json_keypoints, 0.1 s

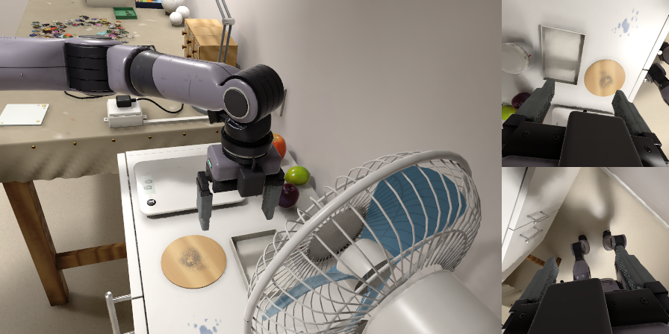R 399 57 1015, 0 0 -100, 0 -100 0, 94. L 536 439 934, 0 0 -100, -71 -71 0, 94. Camera 696 58 1351, -29 74 -61, 89 44 11
{"right": {"points": [399.3, 56.9, 1134.7, 399.3, 113.9, 1014.7, 399.4, -0.1, 1014.7]}, "left": {"points": [536.5, 438.7, 1054.2, 495.9, 398.5, 934.3, 576.6, 479.1, 934.2]}}

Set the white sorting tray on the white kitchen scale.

{"right": {"points": [399.4, 56.7, 1134.7, 399.5, 113.7, 1014.7, 399.5, -0.3, 1014.7]}, "left": {"points": [542.3, 437.8, 1042.2, 509.1, 405.1, 922.3, 574.9, 470.8, 922.2]}}
